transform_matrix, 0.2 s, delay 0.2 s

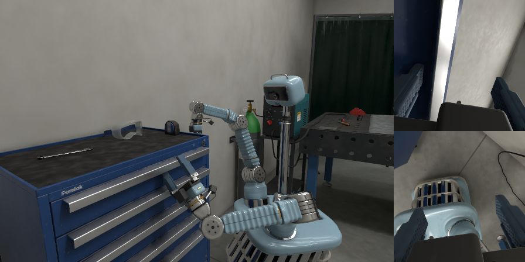R 424 -202 839, 0 0 -100, 0 -100 0, 94. L 598 415 924, 48 -49 73, -52 52 68, 94. Camera 624 1164 1190, -14 -97 -19, -99 15 -2
right matrix: 1.000 0.000 -0.002 0.424 0.000 -1.000 -0.001 -0.202 -0.002 0.001 -1.000 0.839; gripper: 0.094
left matrix: 0.711 -0.517 0.476 0.598 0.703 0.519 -0.487 0.415 0.004 0.681 0.732 0.924; gripper: 0.094

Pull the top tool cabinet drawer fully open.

right matrix: 1.000 0.000 -0.001 0.424 0.000 -1.000 0.000 -0.202 -0.001 0.000 -1.000 0.839
left matrix: 0.711 -0.517 0.477 0.600 0.703 0.519 -0.486 0.413 0.004 0.681 0.732 0.936
